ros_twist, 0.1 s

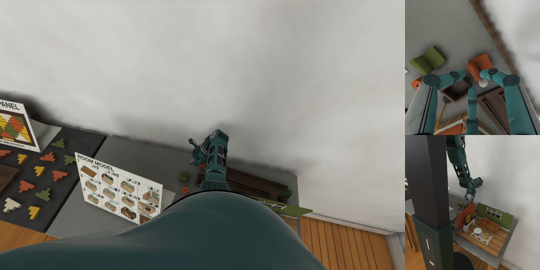R 466 110 73, 0 0 -100, 41 -91 0, 36, tips 0 -26 152, 23 13 153, -23 13 152. Base. Camera 99 17 922, 54 13 -83, 24 -97 0

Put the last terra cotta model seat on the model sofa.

twist: {linear: {x: -0.001, y: -0.010, z: -0.078}, angular: {x: 0.00, y: 0.00, z: 0.00}}
gripper: {position: 0.025}
thumb: {thumb_x: 0.000, thumb_y: 0.044, thumb_z: -0.020}
index: {index_x: -0.052, index_y: -0.021, index_z: -0.020}
middle: {middle_x: 0.042, middle_y: -0.031, middle_z: -0.020}
cmd_vel: {linear: {x: 0.000, y: 0.000}, angular: {z: 0.00}}
